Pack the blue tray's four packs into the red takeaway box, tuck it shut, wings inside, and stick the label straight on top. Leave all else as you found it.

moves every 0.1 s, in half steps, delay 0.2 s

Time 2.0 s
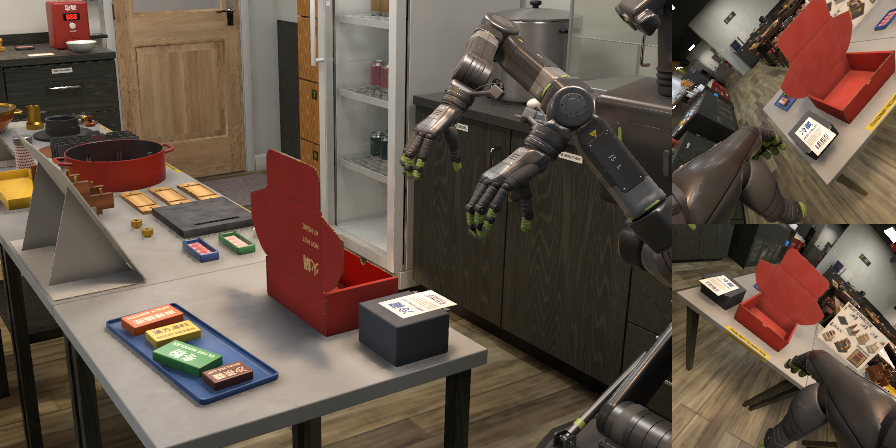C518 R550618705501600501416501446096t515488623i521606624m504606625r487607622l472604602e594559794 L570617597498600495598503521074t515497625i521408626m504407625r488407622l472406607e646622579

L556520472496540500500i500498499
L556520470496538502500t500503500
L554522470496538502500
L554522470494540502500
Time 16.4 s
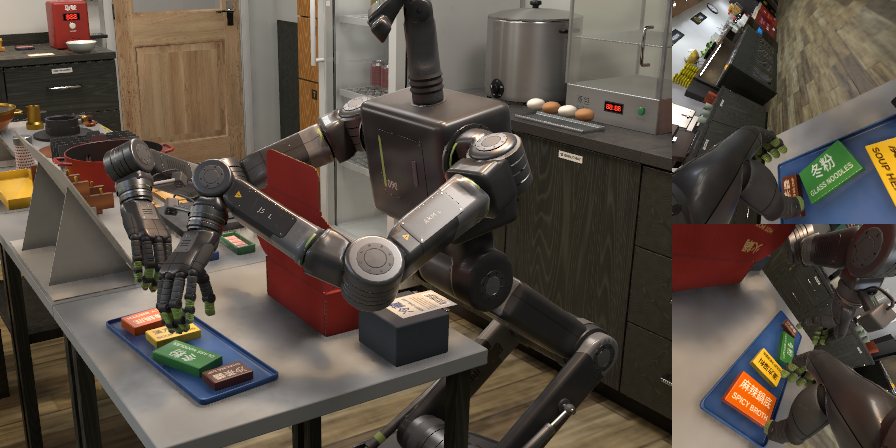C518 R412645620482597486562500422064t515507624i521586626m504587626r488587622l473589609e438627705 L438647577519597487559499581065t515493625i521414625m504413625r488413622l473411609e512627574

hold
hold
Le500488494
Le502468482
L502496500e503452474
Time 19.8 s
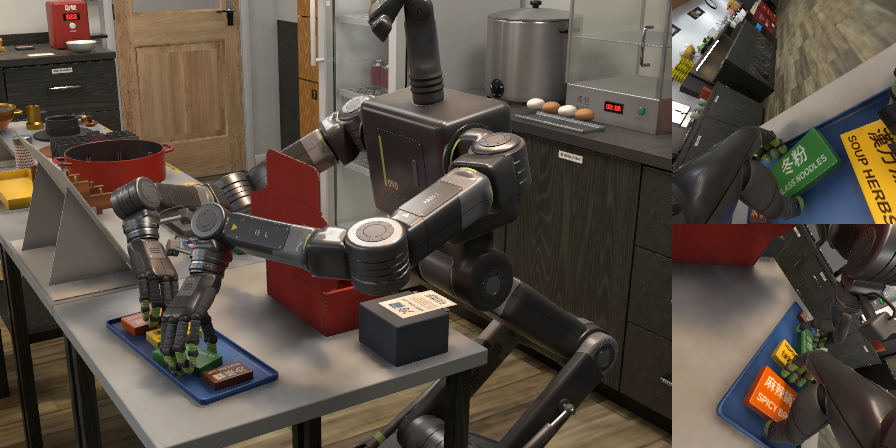C518 R414664619482597486562500422064t515507624i521586626m504586626r488587622l473589609e442636707 L439666578519597488558499582064t515493625i521414625m504413625r488413622l473411609e514617567

Rt500504500i500495500m500494500r500495500l500494500 Lt500496500i500505500m500505500r500505500l500505500
Rt500504500i500495500m500494500r500495500l500494500 Lt500496500i500505500m500505500r500505500l500505500
Rt500499500i500495500m500499500r500495500l500494500 Lt500501500i500505500m500505500r500505500l500505500
Rt500503500i500499500m500499499r500495500 Lt500496500i500501500m500500499r500504500
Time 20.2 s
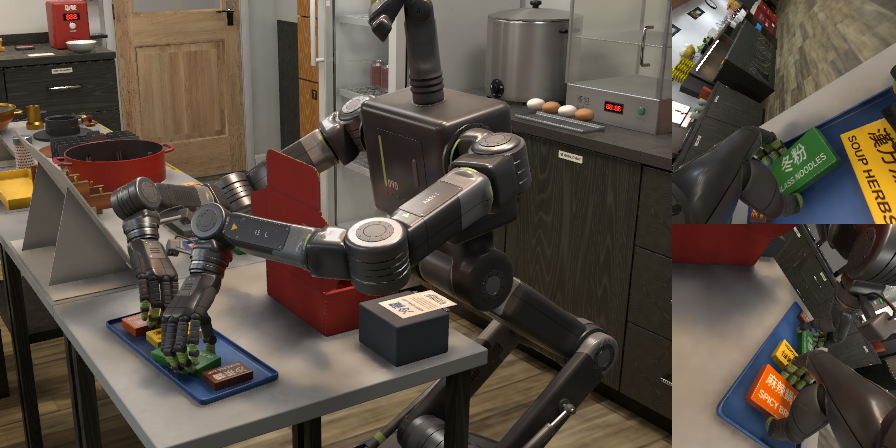C518 R414664619482597486562500422054t515511624i521580626m504580626r488580622l473580609e442636707 L439666578519597488558499582054t515489625i521420625m504420625r488420622l473419609e514617567

Rt501511499i500497499m500497499l500499500 Lt500488499i500503500m500500499
Rt501519498i500494499m500495499r500498500 Lt501480497i500506499m500501499r500501500
Rt501519498i500493499m500495499 Li500507499m500504500
Rt500519498i500490499m500493499r500497499l500499500 Lt500481497i500510498m500507499r500502499l500503500
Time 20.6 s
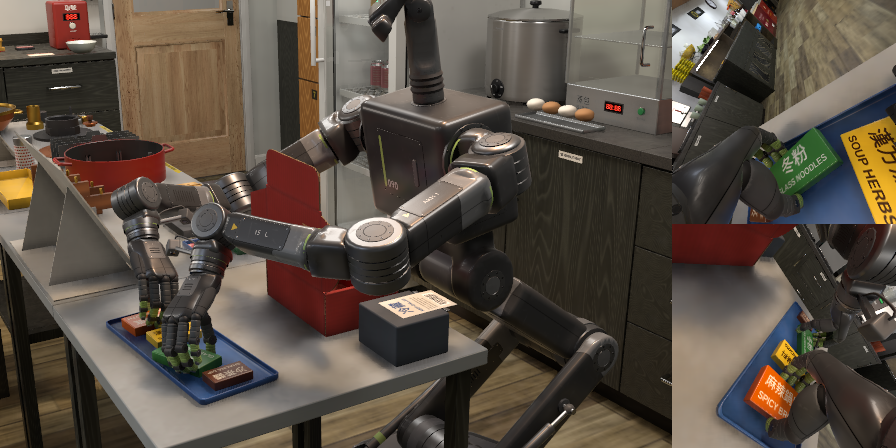C518 R414664619482597486562500422052t515512624i521579625m504579625r487576622l473576609e442636707 L439666578519597488558499582052t516488625i521421626m504421625r487422622l473423609e514617567

R502484502l500498500 L502484502t500483498
R502458502 L502458504
R500434504r500499500 L506434502t500482498
R498424512 L512426498i500510499
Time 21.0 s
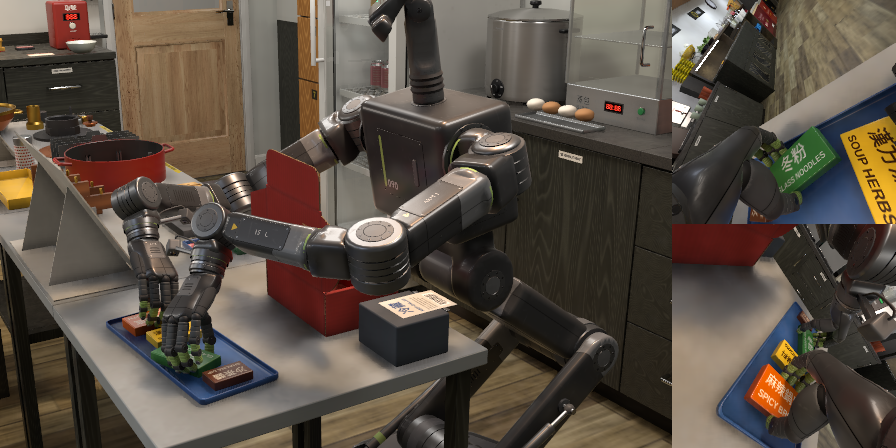C518 R414662619482597486563500422051t515513625i521579625m504579626r487575621l473575609e441634707 L439664578519597488558499582051t516487624i521422625m504421625r487422621l473425609e514616567

R495426534e480466520 L518436494500508500500
R489434562500504500500 L522454490500522500500
R488446586500506500500 L526470485500534500500
R486454598500506500500 L530476481500538500500
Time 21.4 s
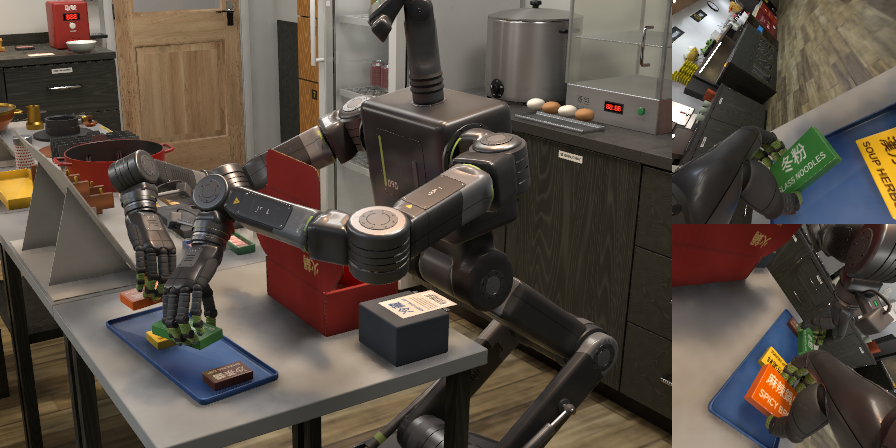C518 R413648624482597486562500422051t515513625i521579625m504579626r487575621l473574609e438629712 L441651577518597487561500579051t516487624i521422625m504421625r487422621l473426609e517610563

R490462602502506500500 L532478477500538500500e557486457
R494468606502506500500 L534480475500538500500e561486459
R504474608500506498500 L534482475500538500500e563488463
R512482612500508498500 L534482477502538500500
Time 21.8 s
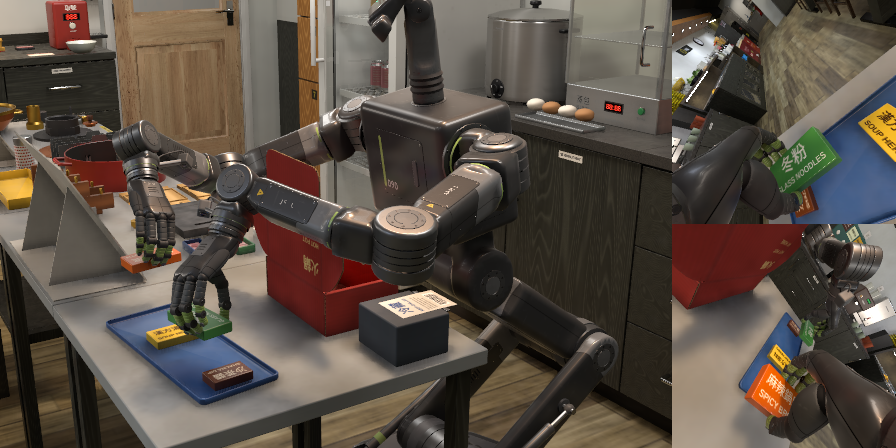C518 R410639644481597487558501419051t515513625i521579625m504579626r487575621l473574609e437627729 L446646573514597482580500560051t516487624i521422625m504421625r487422621l473426609e528608554

R520490612502508500500 L536482477502538500500
R524494608502508500500 L536484477500538500500
R524494596 L536484479500538500500
R520494578500504498500 L538486483502538500500
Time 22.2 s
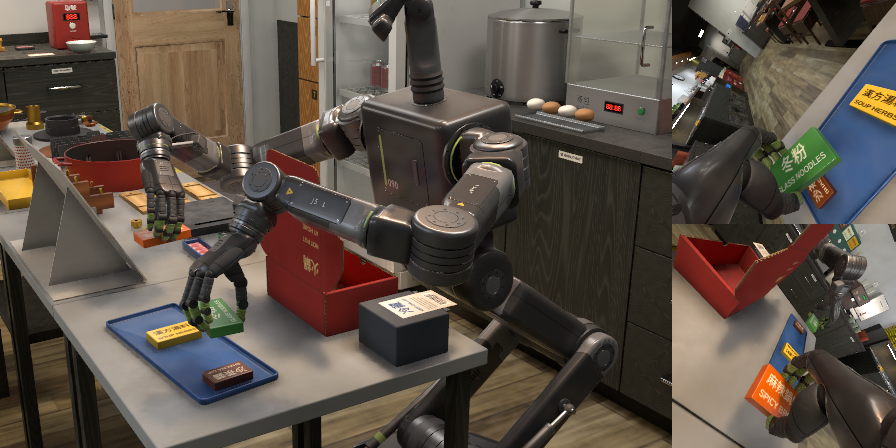C518 R413636667480597488554501416051t515513625i521579625m504579626r487575621l473574609e443627750 L453643567509597479593499536051t516487624i521422625m504421625r487422621l473426609e542606547

R513496552 L538488483502538500500
R508498522 L538490485500538500500
R504498504t499518497m500492498 L536490487500538500500t499482497
L538490487502538500500
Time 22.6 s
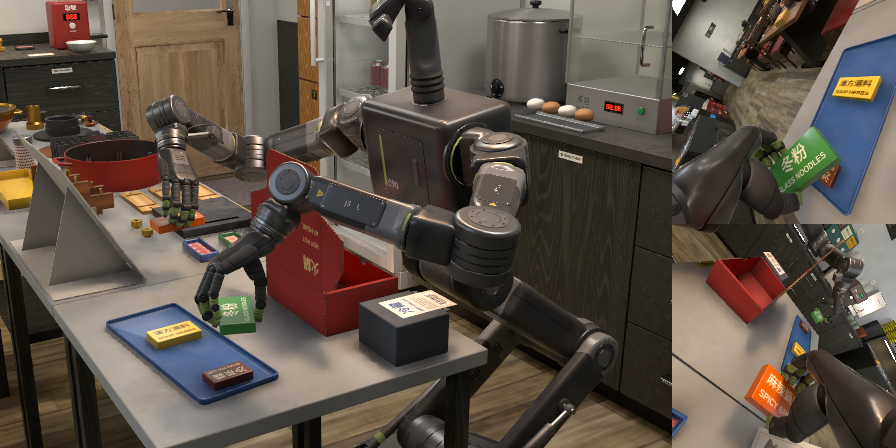C518 R416636681480597488552500415051t515513625i521579625m504579626r487575621l473574609e448626761 L460641564503597478600499509051t516487624i521422625m504421625r487422621l473426609e555605544

L538492487502538500500
L538492491500538500500
L538494493500538500500
L540494491500540500500
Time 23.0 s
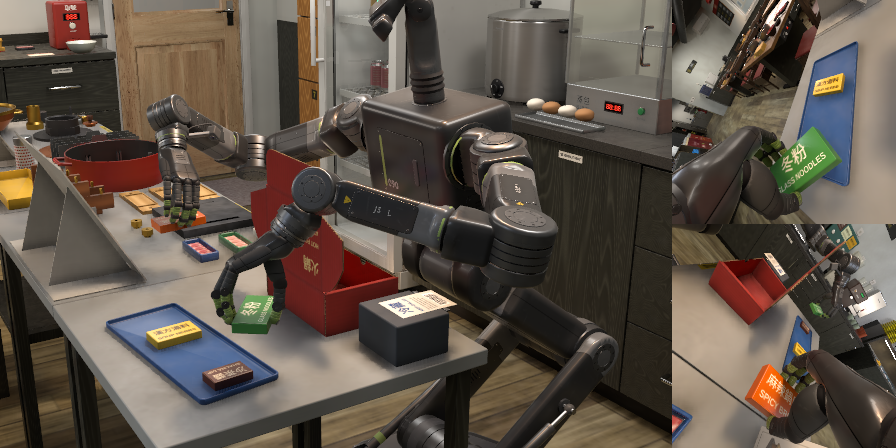C518 R416636681481597488552500415051t514513624i521579625m504579626r487575621l473574609e448626761 L467639561497598478598499482051t515487624i521422625m504421625r487422621l473426609e566604542

L542496491500540500500
L542496493500538500500
L542496495500538498500
L540494493500538498500e530490501
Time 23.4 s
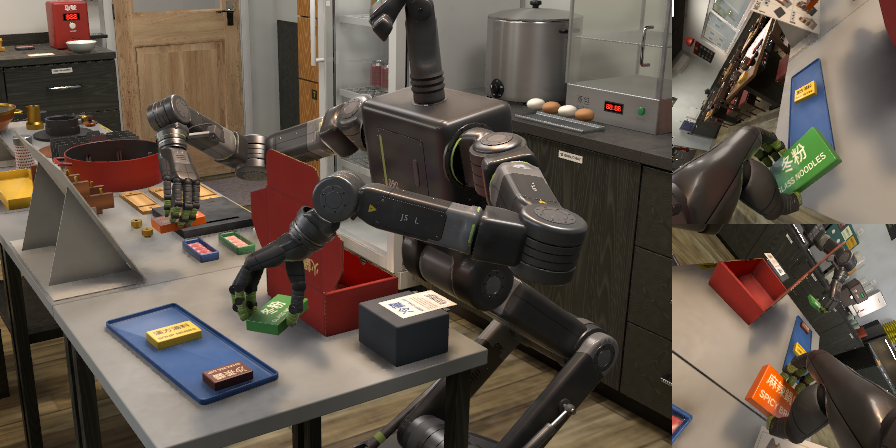C518 R416636681481597488552500415051t514513624i521579625m504579626r487575621l473574609e448626761 L475638559491597479589499455051t515487624i521422625m504421625r487422621l473426609e576604542

L540496493500538500500
L542496491500538500500
L542496493502540500500
L540496495502540500500
